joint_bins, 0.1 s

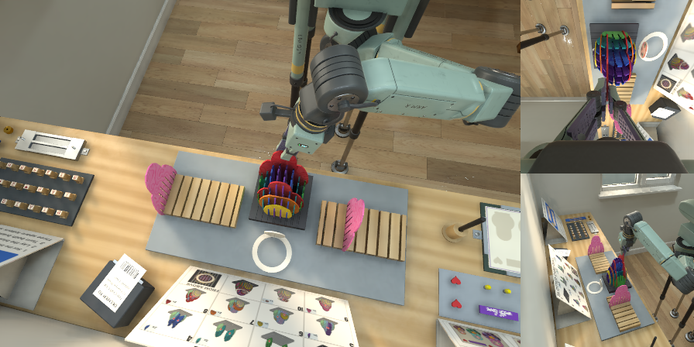R joints -55 107 55 113 54 99 19, 587 -94 1071, 1 -26 -97, 100 1 1, 2. Torso joints 609. Camera 870 -55 1650, -36 -14 -92, -22 97 -6

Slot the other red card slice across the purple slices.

128 127 129 129 129 127 128 0 128
